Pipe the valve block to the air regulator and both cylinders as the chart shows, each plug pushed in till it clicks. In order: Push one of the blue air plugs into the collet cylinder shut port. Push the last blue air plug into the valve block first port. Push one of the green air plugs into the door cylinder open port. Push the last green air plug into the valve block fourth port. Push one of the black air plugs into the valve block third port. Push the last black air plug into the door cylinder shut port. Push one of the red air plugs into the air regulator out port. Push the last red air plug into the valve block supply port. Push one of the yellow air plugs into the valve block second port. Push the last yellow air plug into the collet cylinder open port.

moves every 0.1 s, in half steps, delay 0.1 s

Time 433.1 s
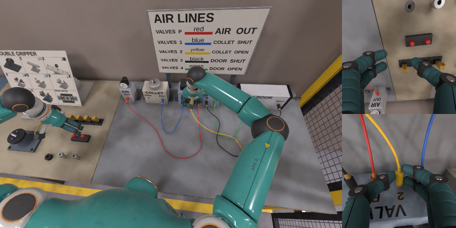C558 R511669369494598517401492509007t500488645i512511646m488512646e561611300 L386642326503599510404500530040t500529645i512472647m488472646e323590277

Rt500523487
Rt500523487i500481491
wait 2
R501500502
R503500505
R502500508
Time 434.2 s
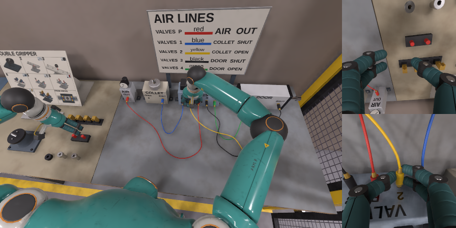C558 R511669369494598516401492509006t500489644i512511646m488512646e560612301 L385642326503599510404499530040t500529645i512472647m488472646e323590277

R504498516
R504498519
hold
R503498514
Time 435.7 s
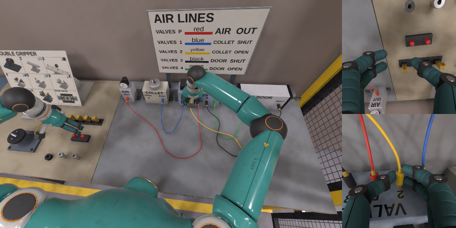C558 R511669370494598517401492509006t500489644i512511646m488512646e560612301 L386642326503599510404500530040t500529645i512472647m488472646e323590277

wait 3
E492498
E469494
E440489
E419486
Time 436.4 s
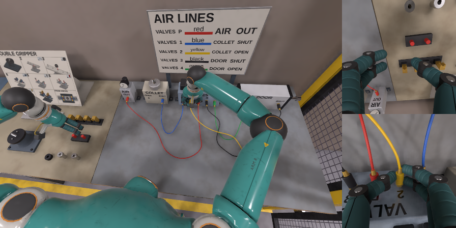C558 R511669370494598517401492509006t500489644i512511646m488512646e560612301 L386642326503599510404500530040t500529645i512472647m488472646e323590277

E420486
E442490
hold
hold
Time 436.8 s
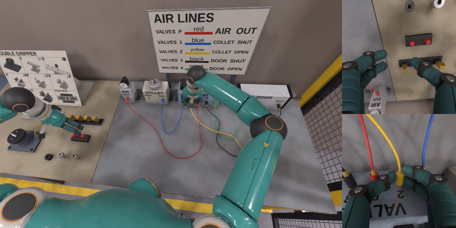C558 R511669370494598517401492509006t500489644i512511646m488512646e560612301 L386642326503599510404500530040t500529645i512472647m488472646e323590277

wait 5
Rt500518490i500485493m500485493
Rt500506497i500496498m500494498
Rt500495501i500504500m500503500
Rt500493501i500506500m500505500
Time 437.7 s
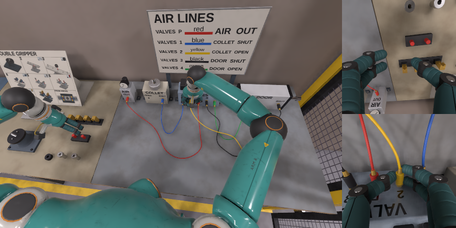C558 R511669370494598517401492509007t500488644i512511646m488513646e560612301 L386642326503599510404500530040t500529645i512472647m488472646e323590277

Rt500493501i500506500
hold
Rt500499500
Ri500500501
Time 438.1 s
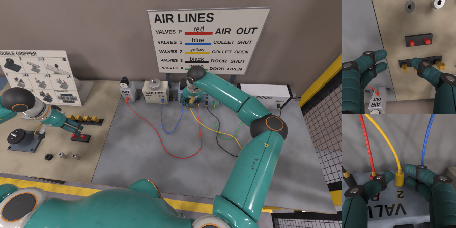C558 R511669370494598517401492509019t500481645i512517646m488517646e560611301 L386642326503599510404500530040t500529645i512472647m488472646e323590277

R500492500t500501500
R502482501i500499500
R501478498m500499500
R502480494
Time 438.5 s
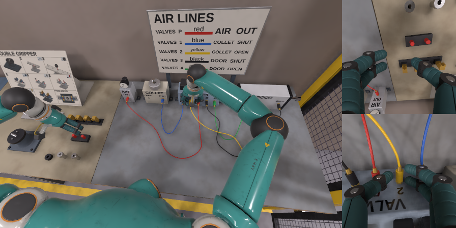C558 R511667370494598517401492509018t500482645i512517647m488517646e560611301 L386642326503599510404500530040t500529645i512472647m488472646e323590277

R500484490
R499488484
R500492480
R499494479
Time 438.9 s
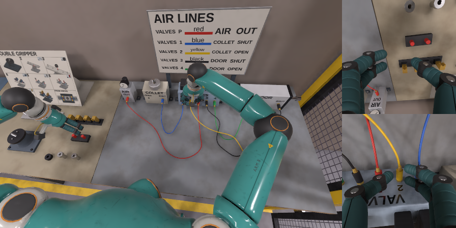C558 R511664367494598517401492509018t500482645i512516646m488517646e562609300 L386642326503599510404500530040t500529645i512472647m488472646e323590277

R498498486
R499500494
hold
hold
R500492500 L501494498
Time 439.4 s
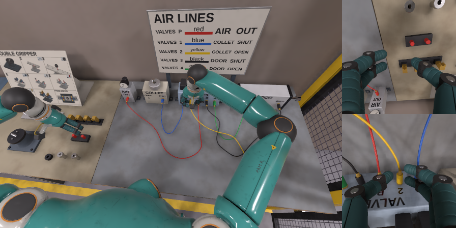C558 R511663365494598517401492509018t500482645i512516646m488517646e563608298 L386642326503599510404500530040t500529645i512472647m488472646e323590277

R500470500501500498500e494488495 L500476497503500500500e498494499
R500450500504500498500e487476485 L500458497e497488498
R498444499e479466479 L500452497503500500500e499490502
R498468499e473474479 L500466500e503504510
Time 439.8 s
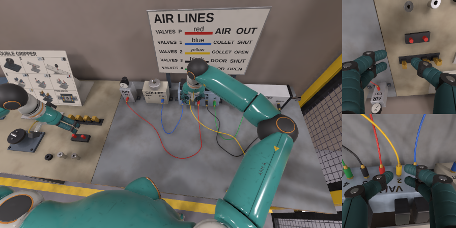C558 R511653364495598519401493509018t500482645i512516646m488517646e561603296 L386633325503599512405499530040t500529645i512472647m488472646e323588277

R500496500497500500500e475492486 L500488503497500500500e505518516
R500518503494500501500e485510496 L501506506494500501500e507524518
Re495516504
R500506500
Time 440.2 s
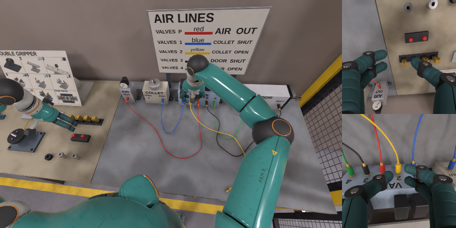C558 R511655364494599515401493509018t500482645i512516646m488517646e557604294 L386634326503600509405500530040t500529645i512472647m488472646e324592280

hold
hold
R502498494t500498500i500503500m500502500 L500500500
R506498489
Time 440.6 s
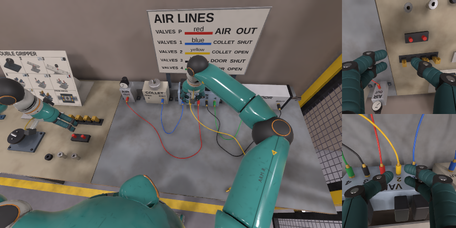C558 R511654364494598517401493509018t500482645i512517646m488517646e557604294 L386633326503599510405500530040t500529645i512472647m488472646e324591280

R508498483i500502500
R508498476
R513498470
R517498465500496500500
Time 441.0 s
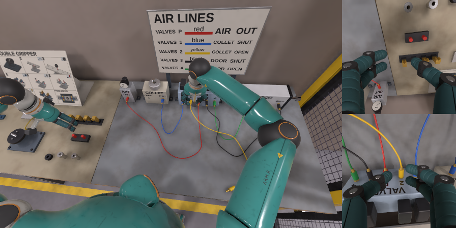C558 R513654360494598517401493509022t500480645i512519646m488518646e561604292 L386633326503599510405500530040t500529645i512472647m488472646e324592280

R519498459500484500500
R521498456500472497500
R522498454500466497500
R521500453498464499500
